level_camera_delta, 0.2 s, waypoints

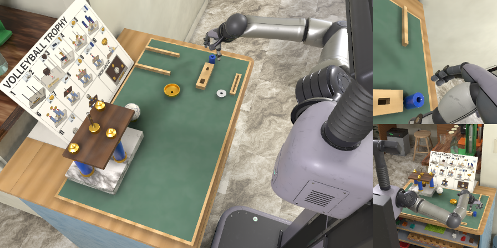R 93 796 867, 0 100 1, -48 -1 88, 67, tips 13 -2 105, 19 77 105, 5 79 105, -8 34 55. Base. Camera 866, 0 83 56, 100 1 0

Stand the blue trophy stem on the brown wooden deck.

R501511500500500500480t500512500i500489500m500488500r500500500 B500500500
